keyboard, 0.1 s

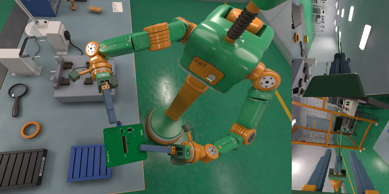R -57 428 140, 29 25 -92, -18 96 20, 40. L 41 462 65, -98 -20 4, 18 -96 -21, 0. Camera 719, 9 88 46, 99 -10 0

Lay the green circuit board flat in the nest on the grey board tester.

R> a13 r4 w9 e3 j2 L> a15 r3 w12 i2 q2 j1
